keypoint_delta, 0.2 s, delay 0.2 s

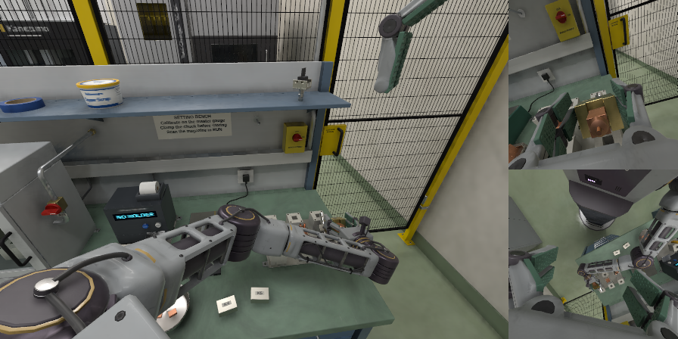R 176 43 182, 0 100 0, -79 0 61, 112. L 304 583 586, -12 27 96, 99 0 12, 68. Camera 753, 0 52 85, 100 0 0

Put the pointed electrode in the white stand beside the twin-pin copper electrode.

R498499497500500500500500500 L499474493489520493509521494
